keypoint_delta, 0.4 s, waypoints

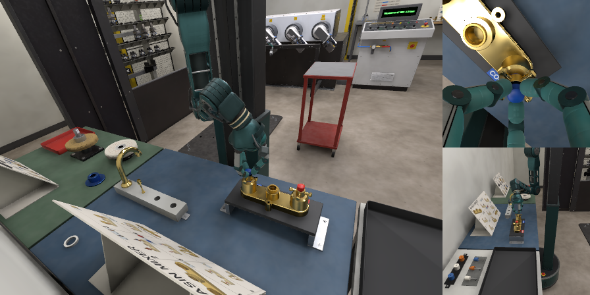R 39 407 498, 0 100 0, -98 0 18, 14, tips 0 -14 152, 12 7 152, -15 9 152. Base. Camera 568, -6 54 84, 99 10 0

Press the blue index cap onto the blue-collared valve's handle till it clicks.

R500511501487501501513501496t500508496i490495495m511494494 B500500500
